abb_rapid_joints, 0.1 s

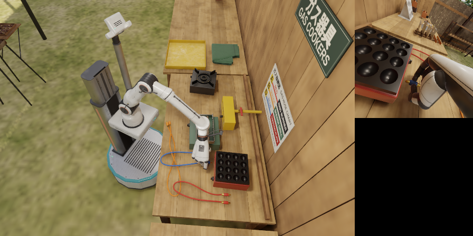R joints -3 28 96 -63 56 100, 728 -83 855, 21 6 -98, 22 -97 -1, 2, tips 21 48 154, 26 79 157, 9 64 89, -14 61 79, -32 59 72. Torso joints 423. Base. Camera 888 -733 2212, -30 52 -80, 88 48 -2
MoveAbsJ [-2.7,28.2,96.0,-62.8,55.8,100.1], vmax, fine, tool0;
g_MoveTo 2.0;
Set_thumb [21.1,48.0,154.4];
Set_index [26.0,78.6,157.3];
Set_middle [9.2,64.0,89.0];
Set_ring [-14.2,61.0,79.1];
Set_little [-31.5,59.2,72.1];
Set_torso [422.5];
Set_base [0.0,0.0,0.0];

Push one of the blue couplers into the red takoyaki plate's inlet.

MoveAbsJ [-2.7,28.6,95.5,-62.8,55.8,100.1], vmax, fine, tool0;
g_MoveTo 0.0;
Set_thumb [23.7,67.0,144.4];
Set_index [30.0,60.4,147.0];
Set_ring [-14.3,61.3,78.7];
Set_little [-31.0,59.2,72.1];
